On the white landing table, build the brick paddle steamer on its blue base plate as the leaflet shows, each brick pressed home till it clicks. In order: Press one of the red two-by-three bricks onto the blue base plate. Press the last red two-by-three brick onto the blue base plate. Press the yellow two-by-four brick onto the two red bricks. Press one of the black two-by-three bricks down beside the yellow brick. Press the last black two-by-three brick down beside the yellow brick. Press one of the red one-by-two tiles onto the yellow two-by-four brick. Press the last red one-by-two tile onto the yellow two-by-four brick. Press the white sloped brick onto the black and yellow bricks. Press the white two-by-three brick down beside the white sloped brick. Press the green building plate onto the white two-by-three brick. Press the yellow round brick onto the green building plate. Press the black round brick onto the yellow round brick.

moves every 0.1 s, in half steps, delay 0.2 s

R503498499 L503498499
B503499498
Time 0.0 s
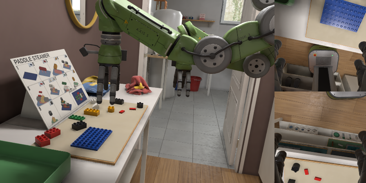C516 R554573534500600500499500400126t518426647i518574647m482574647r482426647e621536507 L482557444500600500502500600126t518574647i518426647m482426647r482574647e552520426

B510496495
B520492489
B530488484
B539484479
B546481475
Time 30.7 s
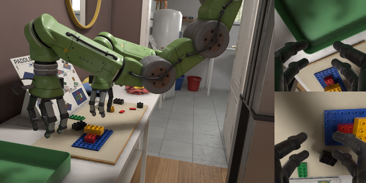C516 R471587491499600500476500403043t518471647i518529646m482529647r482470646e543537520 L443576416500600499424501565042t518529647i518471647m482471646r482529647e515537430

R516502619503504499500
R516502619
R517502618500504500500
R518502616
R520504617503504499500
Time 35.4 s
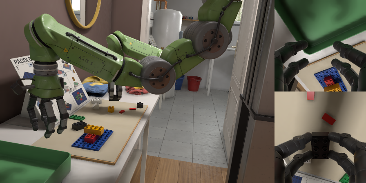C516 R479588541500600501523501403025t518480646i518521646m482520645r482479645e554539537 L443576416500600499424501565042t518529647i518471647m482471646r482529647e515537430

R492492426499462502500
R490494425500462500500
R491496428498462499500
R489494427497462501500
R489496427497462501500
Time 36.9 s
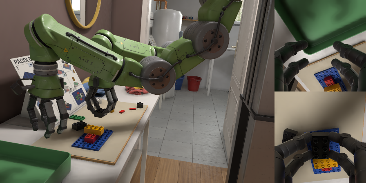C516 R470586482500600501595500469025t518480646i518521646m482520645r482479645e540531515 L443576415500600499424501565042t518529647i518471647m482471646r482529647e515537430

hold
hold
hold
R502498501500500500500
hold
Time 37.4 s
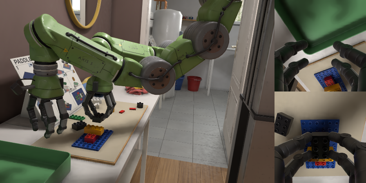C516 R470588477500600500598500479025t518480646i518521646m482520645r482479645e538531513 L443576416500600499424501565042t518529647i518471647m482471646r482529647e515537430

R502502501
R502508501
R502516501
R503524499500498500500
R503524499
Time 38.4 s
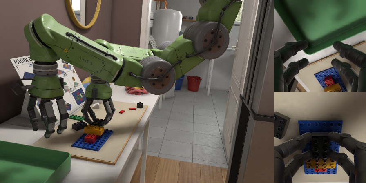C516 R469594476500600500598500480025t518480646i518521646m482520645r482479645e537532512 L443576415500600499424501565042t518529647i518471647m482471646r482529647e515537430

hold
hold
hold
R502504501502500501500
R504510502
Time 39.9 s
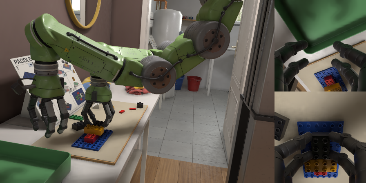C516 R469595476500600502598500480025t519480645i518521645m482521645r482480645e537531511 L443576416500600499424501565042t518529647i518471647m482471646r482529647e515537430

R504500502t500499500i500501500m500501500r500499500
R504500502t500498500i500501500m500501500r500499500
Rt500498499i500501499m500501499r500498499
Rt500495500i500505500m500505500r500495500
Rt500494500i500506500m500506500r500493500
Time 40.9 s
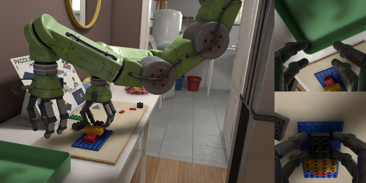C516 R469595476500600503598500480042t519471646i518529647m482529646r482470646e537531511 L443576415500600499424501565042t518529647i518471647m482471646r482529647e515537430

hold
Ri500501500
R504490502 L504498515t500499500i500501500r500499500
R504474502 L508500541t500492498i500511497m500510498r500489497
R505456513500498500500 L511502567t500497500i500502500m500501501r500498500
R507442534498494499500 L514504581t500494499i500508499m500507499r500492499
R509444563498488499500 L511502591t500502501i500497501m500498501r500503501
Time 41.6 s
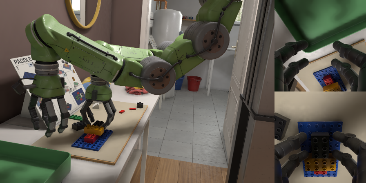C516 R470593476500600503598500480043t519470646i518530647m482529647r482470646e537531511 L443576419500600499424501565039t518527647i518473646m482472646r482527646e516538431

R511454591500482500500 L511504602
R515466608501478498500e529492548 L509506610m500498501e501506522
R514474614501476498500e514492528 L511508611e505504537
R513480616501474498500 L512510609
R513484616500474500500e528496546 L511516606
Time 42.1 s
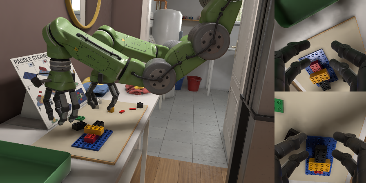C516 R472581493500600502600500491044t519470646i518530647m482529647r482470646e543530520 L445578443500600499424501565035t518526647i518475646m482474646r482525646e519540440

R513486616500476500500e527490543 L511520606
R514486614500476500500e520486538 L511526606
R516488615501476498500 L510534603
R517490613503476499500 L510544599
R514492614503476499500 L507548580
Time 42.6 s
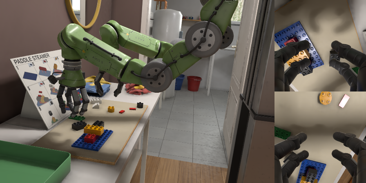C516 R474577522499600500599501513044t519470646i518530647m482529647r482470646e550529531 L448583470501600499424501565036t518526647i518474646m482474647r482526646e519542451

R513494616500474500500 L507552552
R513492616500474500500 L504538524
R513492616501476498500 L504520506
R516492615503476499500
R516492615502476501500
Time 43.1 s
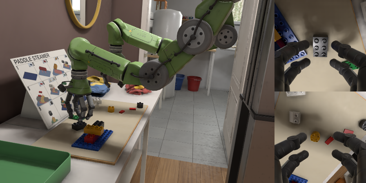C516 R478575552499600500594501535044t519470646i518530647m482529647r482470646e553526540 L449595488501600498424502565036t518526647i518474646m482474647r482526646e519542457

R518496616500476500500
R515498617500476500500
R515502617503476499500
R514504614502476501500
R513504602502478501500
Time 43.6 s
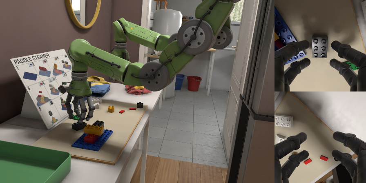C516 R481574582500600499584501555044t519470646i518530647m482529647r482470646e551522550 L449596488500600499424501565036t518526647i518474646m482474647r482526646e520543457

R509506581502482501500
R507504552502488501500
R503500521
hold
hold
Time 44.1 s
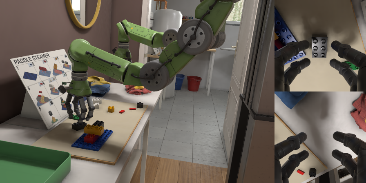C516 R484576606500600499573501568044t519470646i518530647m482529647r482470646e547519561 L449596488500600499424501565036t518526647i518474646m482474647r482526646e520543457

R502498496
hold
hold
R501500494 L502498496
hold
hold
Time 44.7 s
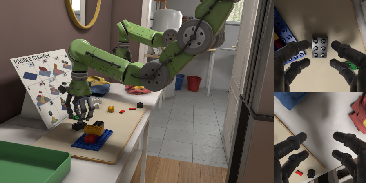C516 R484576606500600499573501569044t519470646i518530647m482529647r482470646e547519561 L449596488500600499424501565036t518526647i518474646m482474647r482526646e520543457

hold
L501504494
L500508491
L501518494
L501526498t500497500i500502500m500503500r500498500
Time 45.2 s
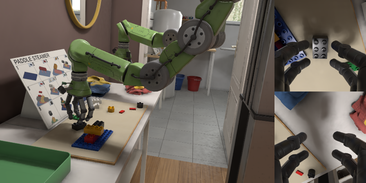C516 R484576606500600499573501569044t519470646i518530647m482529647r482470646e547519560 L449596487500600499424501565036t518526647i518474646m482474647r482526646e520543457

L503526499502500501500t500495500i500504500m500505500r500496500
L503518497t500495500m500505500
L502508496t500495500i500504501m500505500r500496501
Lt500499499i500500501m500501499r500500501
Lt500489496i500515495m500516494r500485495
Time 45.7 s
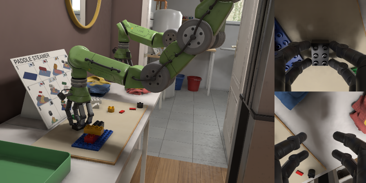C516 R484576606500600499573501569044t519470646i518530647m482529647r482470646e547519560 L449602487500600500424500565030t518522647i518477646m482478647r482523646e520544456

Lt500479491i500529487m500530487r500471487
Lt500472487i500538480m500538480r500462480
Li500537480m500538480r500463480
L503490497t500473487i500537480r500463480
L503478497
L505462489500496500500
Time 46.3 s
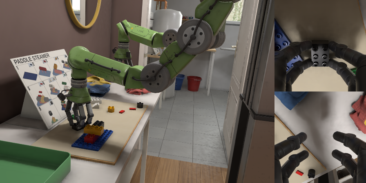C516 R484576606500600499573501569044t519470646i518530647m482529647r482470646e547519560 L449602487500600500424500565025t518520646i518479646m482480646r482521646e520544456

L514452474500490500500
L524448452500482500500
L532450433500474500500
L537456423499470497500
L539466419499468497500
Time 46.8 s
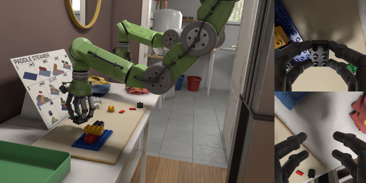C516 R484576606500600499573501569044t519470646i518530647m482529647r482470646e547519560 L451593482499600500420499560025t519520646i518479646m482480646r482521646e523545454

L540478417499468497500
L543490416499468497500e541504468
L539504430499472497500
L529518450498478499500
L518524471498488499500
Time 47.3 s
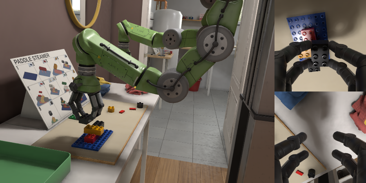C516 R484576605500600499573501569044t519470646i518530647m482529647r482470646e547519561 L461585462500600500407500536025t519520646i518479646m482480646r482521646e533548445

hold
hold
L501498498
hold
L502502496
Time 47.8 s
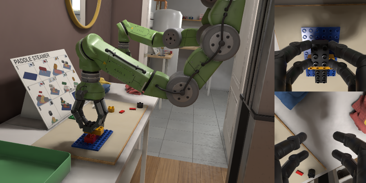C516 R484576605500600499573501569044t519470646i518530647m482529647r482470646e547519561 L465588455500600500403500526025t519520646i518479646m482480646r482521646e538549443

L500506496500498500500
L498512495
L499520497
L501524498
L502518501
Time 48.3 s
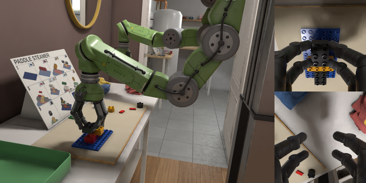C516 R484576605500600499573501569044t519470646i518530647m482529647r482470646e547519560 L464590454500600499403501525025t519520646i518479646m482480646r482521646e538550442

L502512501
L502510501
L502506501
hold
L503500499
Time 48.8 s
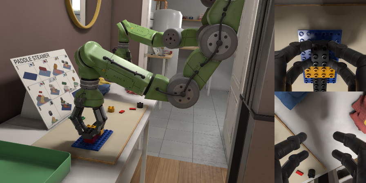C516 R484576605500600499573501569044t519470646i518530647m482529647r482470646e547519560 L464594455500600499403501525025t519520646i518479646m482480646r482521646e538551442

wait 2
L503500499
L504500502
L504502502
L504502502
L502504501
L502506501t500474488i500538479m500537481
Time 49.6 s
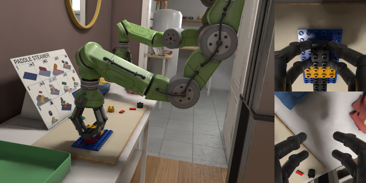C516 R484576605500600499573501569044t519470646i518530647m482529647r482470646e547519561 L464595455500600500403500525025t519520646i518479646m482480646r482521646e539551442

L502510501
L504516502497500501500
L504520502496500500500
L504520502496500500500
Lt500473487i500537481m500538480r500464481
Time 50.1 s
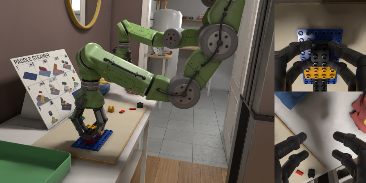C516 R484576605500600499573501569044t519470646i518530647m482529647r482470646e546519561 L464596455500600499403500525025t519520646i518479646m482480646r482521645e539551443

L504518500498500499500
hold
hold
L504508500
L503500499t500480491i500529487m500530487r500472488
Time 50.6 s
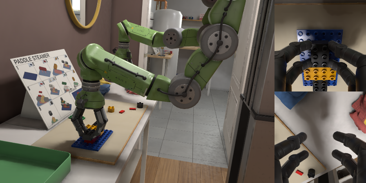C516 R484576605500600499573501569044t519470646i518530647m482529647r482470646e546519561 L464596455499600497403500525025t519519646i518479646m482480645r482520645e539551443

L503498499t500493498i500511497m500511497r500489497
L503496499t500501500i500499500m500500501r500500501
Lt500501500m500499500r500501500
Lt500501500i500499500m500499500r500501500
Lt500501499i500499499m500499499r500501499
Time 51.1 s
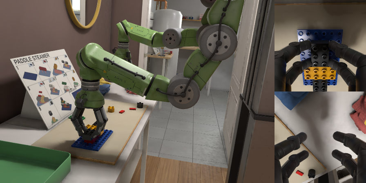C516 R483576605500600499573500568044t519470646i518530647m482529647r482470646e546519561 L464595455500600497403501525029t519521646i518477646m482478646r482522646e539551443

R503498499 Lt500506500i500495500m500495500r500505500
Lt500507500i500494500m500493500r500507500
Li500496501r500508501
Lm500497500r500507500
Lt500502501i500498501m500497501r500503501
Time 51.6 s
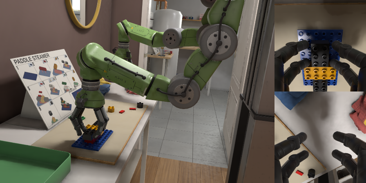C516 R484576606500600499573501568044t519470646i518530647m482529647r482470646e547519561 L464595455500600497403500525040t519528646i518472646m482473646r482527646e539551443

Lt500512504i500488503m500488503r500511503
Lt500523504i500473503m500473504r500525504
Lt500536501i500462500m500464501r500535501
Lt500531498i500466497m500466497r500533497
Lm500479496
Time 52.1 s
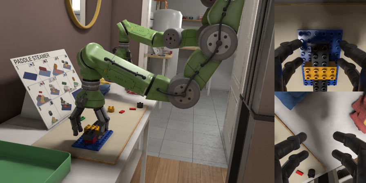C516 R484576606500600499573501569044t519470646i518530647m482529647r482470646e547519561 L464595455500600497403500525076t519546650i518454650m482453650r482547650e539551443

Lt500511496
Lt500506498
hold
Lt500499500m500501500r500499500
L503490499t500487500i500506500m500506500r500494500
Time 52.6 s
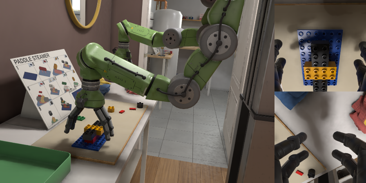C516 R484576606500600499573501569044t519470646i518530647m482529647r482470646e547519561 L464595455500600497403500525126t519575646i518426647m482427647r482573647e539551443

L501474498t500487500i500511500m500512500r500488500
L503466512500494500500t500489500i500511500m500511500r500489500
L511468534500484500500t500493500i500510500m500511500r500489500
L519478555500472500500t500494500i500510500m500511500r500489500
L525488571503464499500t500495500i500510500m500511500r500489500
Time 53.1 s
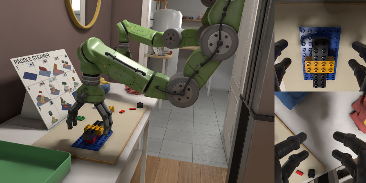C516 R484576605500600499573501569044t519470646i518530647m482529647r482470646e547519561 L465591457499600497403500522108t519561647i518438647m482439647r482562647e538550443

L528496579503462499500t500495500i500510500m500511500r500489500
L528498579503462499500t500494500i500510500m500511498r500489498
L529500577502462501500t500493500i500511496m500511493r500489493
L531502578503462499500t500492500i500511493m500512488r500488488
L531504578503462499500t500491498i500512487m500512486r500488486
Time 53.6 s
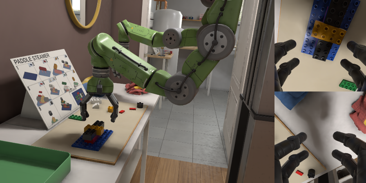C516 R484576606500600499573501569044t519470646i518530647m482529647r482470646e547519561 L471588476500600497400500491084t519552647i518452647m482455646r482545646e539550448

L528502579503460499500t500491494i500511487m500511490r500489490
L529502577502460501500t500491491i500510490m500505495r500495495
L528500574502462501500t500491488i500503495m500503498r500497498
L528502574502462501500t500489489i500502498m500503499r500497499
L527502576503460499500t500491493i500503500r500497500
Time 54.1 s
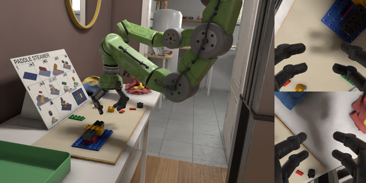C516 R484576606500600499573501569044t519470646i518530647m482529647r482470646e547519560 L478589496501600498410500457051t519538640i518470631m482471631r482529631e539550454

L528504574503460499500t500495500i500502500r500499500
L528506574502462501500t500500504i500509497m500509497r500491497
L528510574502462501500t500506502i500501500m500501500r500499500
L529512577504460502500t500500497
L531514578504460502500t500498496
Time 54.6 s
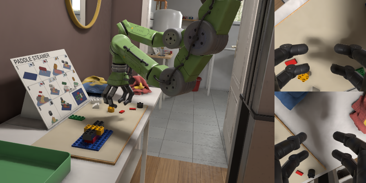C516 R484576606500600499573501569044t519470646i518530647m482529647r482470646e547519560 L485591516501600498430500429037t519529634i518476629m482477629r482524629e537548462

L531518578504460502500i500499501
L527526567502466501500t500497499
L520534548502474501500
L510528526502484501500t500498500
hold
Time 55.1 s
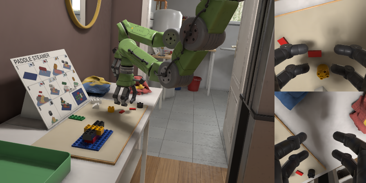C516 R484576606500600499573501569044t519470646i518530647m482529647r482470646e547519560 L492598536501600499458499409037t519527630i518474631m482475630r482525630e536544474

L501500498
hold
hold
L500502496502502501500
L499506493
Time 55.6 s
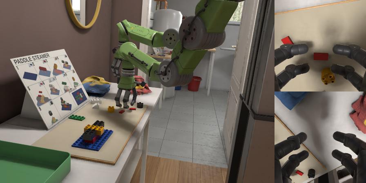C516 R484576606500600499573501569044t519470646i518530647m482529647r482470646e547519560 L493600538500600500461500408036t519526630i518474631m482475630r482525630e537544475

L501520492502502501500
L501536494
L502540496
L501526498i500501500
L501512498t500494500i500506500m500506500r500494500
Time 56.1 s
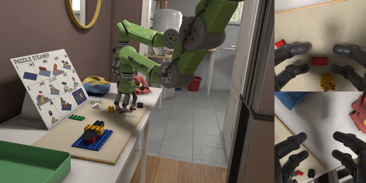C516 R484576606500600499573501569044t519470646i518530647m482529647r482470646e547519560 L492605537500600500460500408036t519526630i518474631m482475630r482525630e537545473

L502504496t500489500i500511500m500510500r500490500
Lt500498499i500504499m500503499r500496499
Lt500498498i500506497m500506497r500494497
Lt500500498i500505496m500508496r500492496
Lt500500499i500500498m500503498r500497498
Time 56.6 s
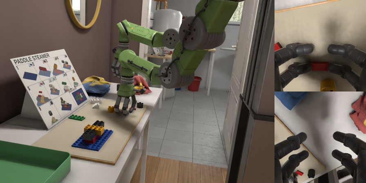C516 R484576606500600499573501569044t519470646i518530647m482529647r482470646e547519560 L492608537500600501460501408022t519520630i518481630m482478631r482521631e537545473

Lt500501500i500498500m500503499
hold
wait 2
L502496496
L501490498
L501482498
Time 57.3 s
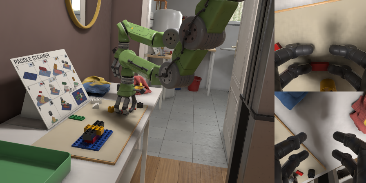C516 R484576606500600499573501569044t519470646i518530647m482529647r482470646e547519560 L492608537500600501460501408022t519520629i518482628m482479629r482520629e537545473

L502472496t500497500i500504500m500507499r500494499
L499462484t500496500i500505499m500508498r500493498
L493454462500498500500t500496499i500505499m500509497r500492497
L490454436500496500500t500497499i500504499m500509496r500491496
L486462415500494500500i500503499m500510495r500490496
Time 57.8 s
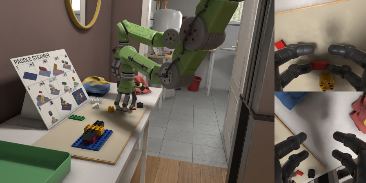C516 R484576606500600499573501569044t519470646i518530647m482529647r482470646e547519560 L492603536500600501460501408018t519518629i518484628m482479630r482521630e538545472

L483470402498492499500t500498500i500503499m500511495r500489496
L481476397498492499500t500498500i500503499m500512495r500488495
L482482395498494499500t500498499i500503498m500513494r500487494
L484486396498494499500
L485490397498492499500
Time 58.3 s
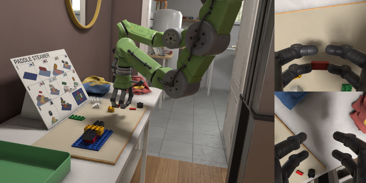C516 R484576606500600499573501569044t519470646i518530647m482529647r482470646e547519560 L488593515500600502465502406009t519514628i518489627m482479630r482520631e541550460

L482492395498492499500i500501500
L479498392498492499500
L477502391498492499500
L477506391497492501500
L479504392497494501500
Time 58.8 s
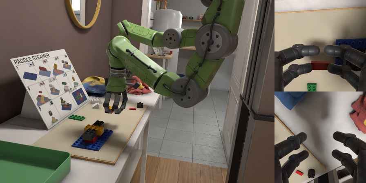C516 R484576606500600499573501569044t519470646i518530647m482529647r482470646e547519561 L483591486500600502471502404006t519513627i518491625m482479631r482520631e547553447

L482506404498494499500e507508484
L487512426498494499500e505508489
L492516455e502506495
L497510479
hold
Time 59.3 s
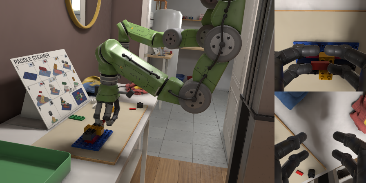C516 R484576605500600499573501568044t519470646i518530647m482529647r482470646e547519561 L478593463501600502477502403005t519513627i518492625m482479631r482520631e549554442

hold
hold
L501498503
L500498504
L500502504
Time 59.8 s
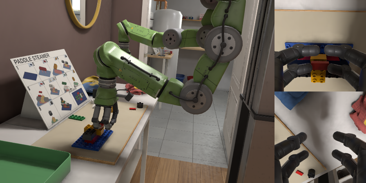C516 R484576606500600499573501568044t519470646i518530647m482529647r482470646e547519561 L478594462501600501477501403005t519513627i518492625m482479631r482520631e549554442

L501506503
hold
L501502498
hold
hold
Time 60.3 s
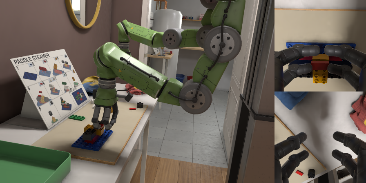C516 R484576606500600499573501569044t519470646i518530647m482529647r482470646e547519561 L477595463501600501477501403005t519513627i518492625m482479631r482520631e549554442

L502500496
L502502496
hold
L501504498
L501506498
L501508498
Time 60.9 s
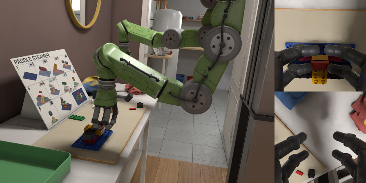C516 R484576606500600499573501569044t519470646i518530647m482529647r482470646e547519561 L477595462500600501477501403005t519513627i518492625m482479631r482520631e549555442

L501512498
L501512498
hold
hold
hold
